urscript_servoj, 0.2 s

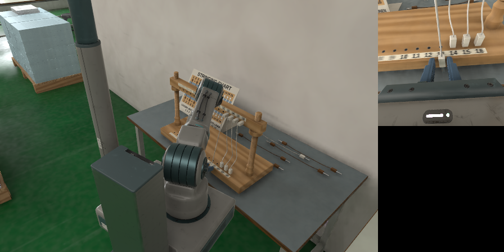R joints -20 77 20 127 -137 91 0, 460 151 63, 84 -22 -49, -25 -97 0, 24. Torso joints 612. Base. Camera -426 -365 977, 68 49 -55, 58 -81 0
servoj([-0.3421, 1.3512, 0.3504, 2.2101, -2.3969, 1.5808, 0.0059])
rq_move(199)
set_torso([0.612])
set_base([0.000, 0.000, 0.0000])

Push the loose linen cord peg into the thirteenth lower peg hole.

servoj([-0.3367, 1.3546, 0.3392, 2.1926, -2.4099, 1.5633, -0.0007])
